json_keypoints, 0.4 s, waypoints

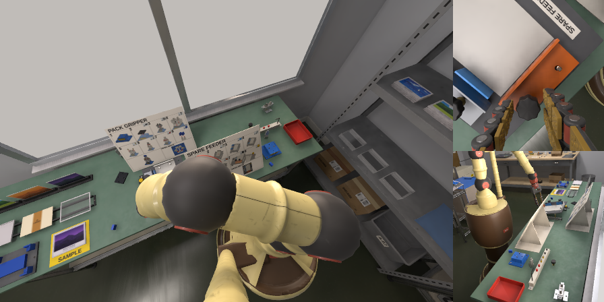R 226 457 93, 19 6 -98, -47 -87 -15, 38. Base. Camera 37 188 947, 47 -7 -88, -13 -99 0
{"arm": {"points": [202.6, 450.2, 210.3, 239.7, 482.7, 97.1, 212.2, 432.0, 88.5]}, "base": [0.0, 0.0, 0.000]}

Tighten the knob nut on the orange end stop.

{"arm": {"points": [202.0, 451.9, 211.1, 216.0, 485.9, 93.2, 234.9, 430.7, 93.9]}, "base": [0.4, -0.3, 0.000]}
